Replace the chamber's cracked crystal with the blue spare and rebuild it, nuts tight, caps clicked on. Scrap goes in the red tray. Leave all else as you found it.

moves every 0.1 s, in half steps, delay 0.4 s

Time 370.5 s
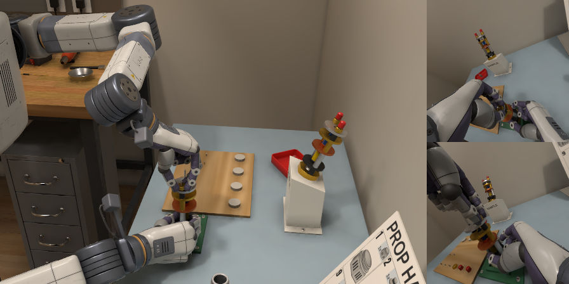C530 R483653437515536592599488488007t522531624i517563625m506543572r490540564l479539558e380639355 L482629434503600500405503469006t516464624i523443625m506443625r490460563l479461558e456574509

L505502502500604500500t499491497i499505498m499505498l500500498e507518589
L505504502500604500500t499490497m499506497r500499497l500499498
L504504500500600500500t499489496i499507498l500499498
L505502502498592501500r500499498l500499498
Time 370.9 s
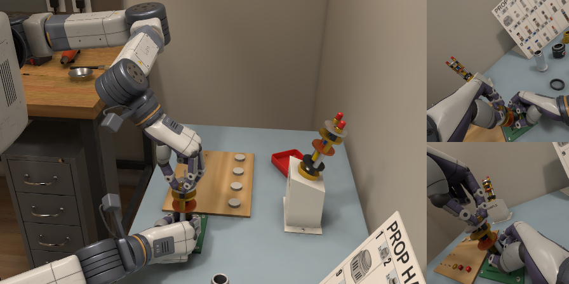C530 R483653437515536592599488488007t522531624i517563625m506543572r490540564l479539558e380639355 L482629434502600499407502536006t516465624i524444625m507443625r490460560l479461555e460578527

L507502501499590503500r499499498
L509502500499590503500l500499499
L508504498501594502500
L506504499501596502500r500498499l500499499e501534450
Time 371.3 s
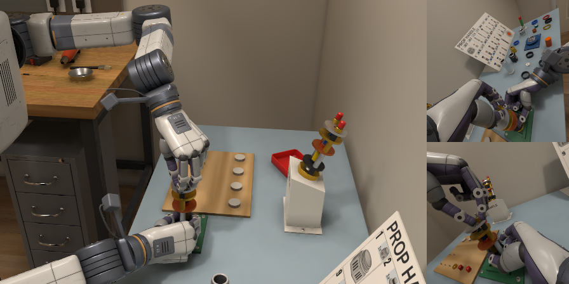C530 R483653437515536592599488488007t522531624i517563625m506543572r490540564l479539558e380639355 L482629434502600499444502583005t515464624i524444625m506443625r490459558l479460553e460581537

L506504499501600502500e499520431
L506502499501602502500
L505502497501602502500
L505504497501592502500e484474389
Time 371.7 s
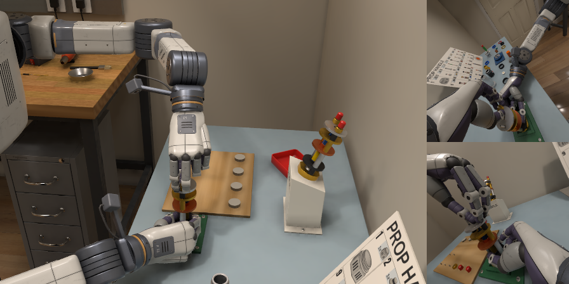C530 R483653437515536592599488488007t522531624i517563625m506543572r490540564l479539558e380639355 L482629434500600498512502599005t515464624i525444625m506443625r490458556l478459551e460590534

L504502498501574502500e481462404
L506502499503556501500
L505502497503538501500
hold
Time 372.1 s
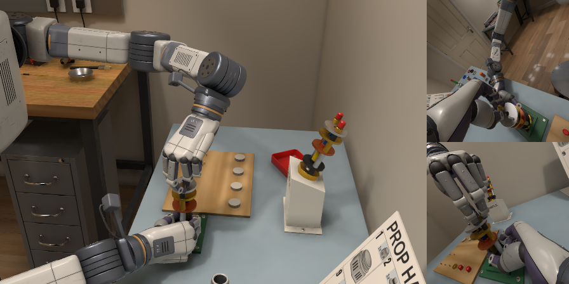C530 R483653437515536592599488488007t522531624i517563625m506543572r490540564l479539558e380639355 L482629434499600498570502571005t516464624i525444625m506444625r490457556l478458551e459590516

hold
L504502500
hold
Lt499491497i498505498m500505498
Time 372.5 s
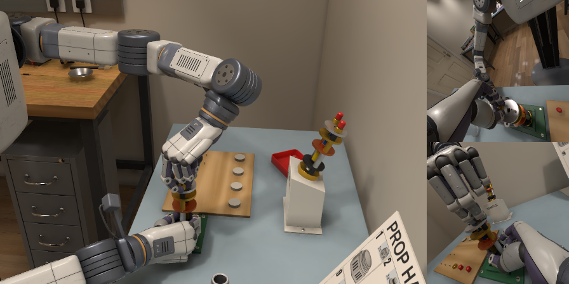C530 R483653437515536592599488488007t522531624i517563625m506543572r490540564l479539558e380639355 L483629434498600499588502548005t515464624i525444626m506444625r490457556l478458551e455586503

Lt499496499i499502499m500502499
L504502498501496502500t500501500i500499500m500499500
L504500498501484502500t500503500i500497500m500497500
L502498499501466502500t500504500i500497500m500497500
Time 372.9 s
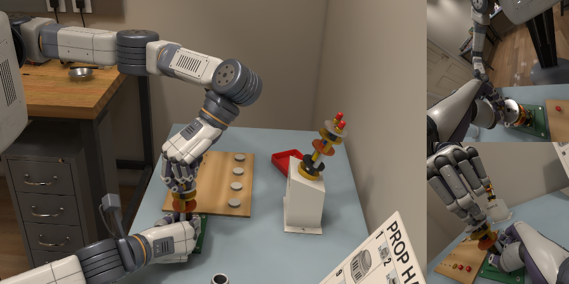C530 R483653437515536592599488488007t522531624i517563625m506543572r490540564l479539558e380639355 L483629434498600499588502548005t515464624i525444626m506444625r490457556l478458551e455586503

L503498501503444501500m500497500e524500587
L504500503500424500500
L504500503500408500500t500499500i500497500m500498500r500501502l500501501
L501502502500396500500t500500501r500502506l501502505e509478614
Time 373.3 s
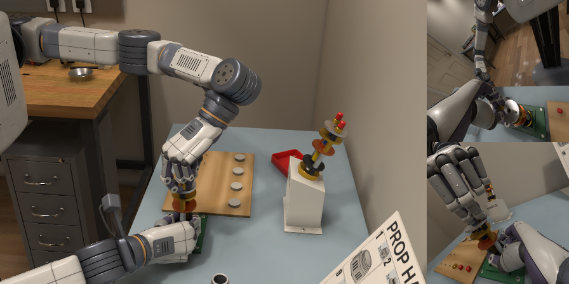C530 R483653437515536592599488489007t522531624i517563625m506543572r490540564l479539558e380639355 L483628434498600499582502557011t515467624i524441626m506441625r490457556l478458551e457587508

L500502500498396501500e502454593
L500502500498406501500t500501500r500501503e494426564
L501502497498412501500i499500500r500500502l500500502
L503502496498416501500r500500502l500500502
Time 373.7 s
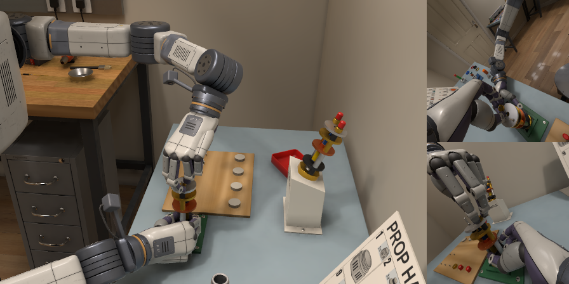C530 R483653437515536592599488488007t522531624i517563625m506543572r490540564l479539558e380639355 L483628434500600499535501594014t515468624i524438626m506438625r490458558l478459552e460585529

L503502496498420501500r500500503
L504502498499420503500l500500502e487444484
L503502496499416503500r500500502l500500502e500494478
L503504496498410501500e504510464
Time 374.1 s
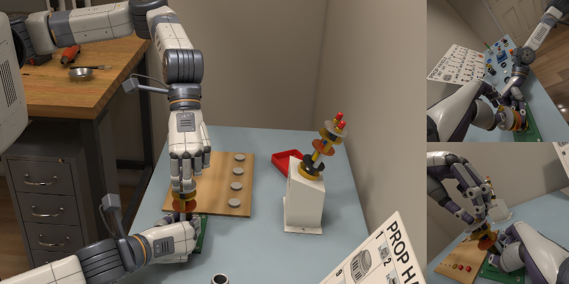C530 R483653437515536592599488488007t522531624i517563625m506543572r490540564l479539558e380639355 L482628434501600498475502597015t515468624i524438626m506438625r490459562l478460556e458570538

L505502497500402500500r500501501
L504500495500394500500r500501501
L504500495500388500500l501501501
L504504495500386500500r500500501e490522397
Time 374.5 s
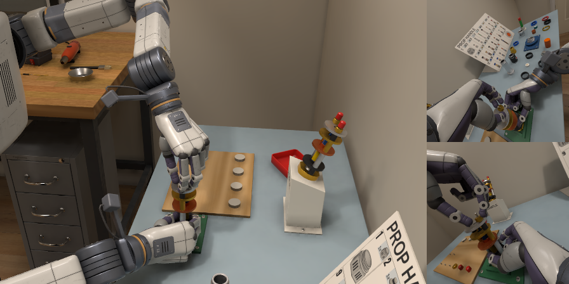C530 R483653437515536592599488488007t522531624i517563625m506543572r490540564l479539558e380639355 L482628434501600498427502568016t515469624i523438626m506438625r490459565l478460559e457565534

L504504495501392502500e497566405
L503508496501400502500t500498500i500504500m500503500e494578409
L502510499502420504500t500496500i500506500m500505500e489556429
L502508499503442501500e484524443
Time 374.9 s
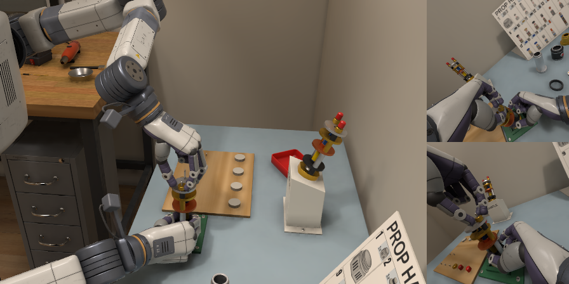C530 R483653437515536592599488488007t522531624i517563625m506543572r490540564l479539558e380639355 L482627434503600499400503502016t515469624i523438626m506438625r490460566l479461560e456564517

L503506501503464501500t500496501i500506500m501500500
Li500501500
L503506501501508502500t500498499i500503499m500503499
L502506499501526502500t500493497i499505498m499505498r500500498l500499498
